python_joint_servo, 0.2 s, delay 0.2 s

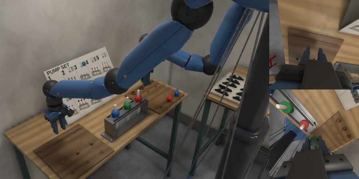R joints -23 6 103 0 -110 -35, 437 -62 998, -1 0 -100, 85 -52 -1, 30. L joints 20 32 44 0 -76 -20, 573 394 887, 0 0 -100, 0 -100 0, 30. Torso joints 845. Base. Camera -261 859 1710, 53 -64 -55, -76 -65 2
right.servo_j([-0.404, 0.113, 1.790, 0.004, -1.912, -0.614])
right.gripper.move(0.030)
left.servo_j([0.349, 0.560, 0.773, 0.002, -1.333, -0.353])
left.gripper.move(0.030)
torso.move(0.845)
base.move(0.000, 0.000, 0.000)

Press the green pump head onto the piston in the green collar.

right.servo_j([-0.475, 0.201, 1.710, 0.001, -1.913, -0.248])
right.gripper.move(0.021)
left.servo_j([0.349, 0.560, 0.774, 0.002, -1.333, -0.353])
